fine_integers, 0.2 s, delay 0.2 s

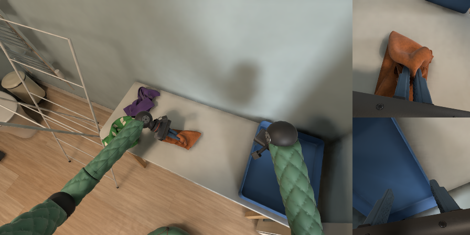R 739 -211 186, 16 -5 -99, 28 96 0, 66. L 693 185 35, 13 -80 -58, -99 -16 0, 8. Base. Camera 368 -44 953, 41 27 -87, 43 -90 -8
73853,-21079,18550,4245,29400,-348,6568,69258,18518,3457,18013,-15341,9228,765,0,0,0

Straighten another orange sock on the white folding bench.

73848,-21097,18547,4245,29403,-353,6568,69196,18729,3506,18036,-15341,9200,2265,-2,-13,-2
